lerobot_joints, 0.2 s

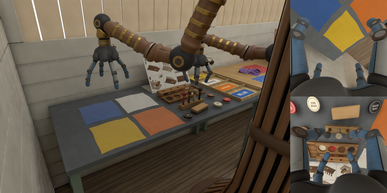R joints -12 0 -10 103 0 -103 -26, 504 -70 194, 0 -1 -100, 67 75 -1, 101, tips 0 -65 179, 55 0 179, 0 55 179, -55 0 179. L joints 25 16 7 99 -2 -114 57, 558 526 298, 0 0 -100, 0 -100 0, 195, tips 0 110 179, 110 0 179, 0 -110 179, -110 0 179. Torso joints 693. Base. Camera -364 844 640, 78 -46 -42, -51 -86 -1
{"right_j1.pos": -12.0, "right_j2.pos": 0.1, "right_j3.pos": -10.1, "right_j4.pos": 103.2, "right_j5.pos": -0.3, "right_j6.pos": -103.3, "right_j7.pos": -26.2, "right_grip.pos": 52, "right_thumb_x.pos": 0.0, "right_thumb_y.pos": -65.5, "right_thumb_z.pos": 179.3, "right_index_x.pos": 54.9, "right_index_y.pos": -0.1, "right_index_z.pos": 179.3, "right_middle_x.pos": 0.0, "right_middle_y.pos": 54.9, "right_middle_z.pos": 179.3, "right_ring_x.pos": -54.9, "right_ring_y.pos": -0.1, "right_ring_z.pos": 179.3, "left_j1.pos": 25.0, "left_j2.pos": 15.7, "left_j3.pos": 7.2, "left_j4.pos": 98.8, "left_j5.pos": -2.0, "left_j6.pos": -114.3, "left_j7.pos": 57.2, "left_grip.pos": 100, "left_thumb_x.pos": 0.0, "left_thumb_y.pos": 109.8, "left_thumb_z.pos": 178.8, "left_index_x.pos": 109.9, "left_index_y.pos": 0.0, "left_index_z.pos": 178.8, "left_middle_x.pos": 0.0, "left_middle_y.pos": -109.9, "left_middle_z.pos": 178.8, "left_ring_x.pos": -109.8, "left_ring_y.pos": 0.0, "left_ring_z.pos": 178.8, "t1.pos": 692.9, "forward.pos": 0.0, "left.pos": 0.0, "turn_left.pos": 0.0}

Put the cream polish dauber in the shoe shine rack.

{"right_j1.pos": -12.1, "right_j2.pos": -0.9, "right_j3.pos": -10.2, "right_j4.pos": 102.1, "right_j5.pos": -0.5, "right_j6.pos": -100.8, "right_j7.pos": -22.7, "right_grip.pos": 40, "right_thumb_x.pos": 0.0, "right_thumb_y.pos": -53.5, "right_thumb_z.pos": 179.3, "right_index_x.pos": 41.9, "right_index_y.pos": -0.1, "right_index_z.pos": 179.3, "right_middle_x.pos": 0.0, "right_middle_y.pos": 41.9, "right_middle_z.pos": 179.3, "right_ring_x.pos": -41.9, "right_ring_y.pos": -0.1, "right_ring_z.pos": 179.3, "left_j1.pos": 25.0, "left_j2.pos": 15.7, "left_j3.pos": 7.1, "left_j4.pos": 98.8, "left_j5.pos": -2.0, "left_j6.pos": -114.3, "left_j7.pos": 57.2, "left_grip.pos": 100, "left_thumb_x.pos": 0.0, "left_thumb_y.pos": 109.8, "left_thumb_z.pos": 178.8, "left_index_x.pos": 109.9, "left_index_y.pos": 0.0, "left_index_z.pos": 178.8, "left_middle_x.pos": 0.0, "left_middle_y.pos": -109.9, "left_middle_z.pos": 178.8, "left_ring_x.pos": -109.8, "left_ring_y.pos": 0.0, "left_ring_z.pos": 178.8, "t1.pos": 693.0, "forward.pos": 0.1, "left.pos": 0.1, "turn_left.pos": 0.0}
